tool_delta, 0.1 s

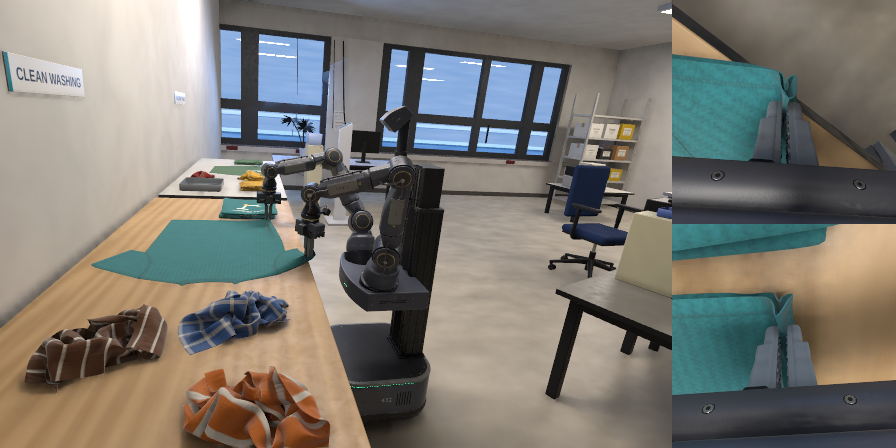R -289 485 1720, -1 100 0, 98 1 21, 5. L -67 487 1286, 0 100 0, 71 0 -70, 4. Base. Camera 1318, 2 28 96, 100 -7 0

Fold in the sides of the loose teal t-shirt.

R501525500499499500502 L520513499500500500497 B500500500
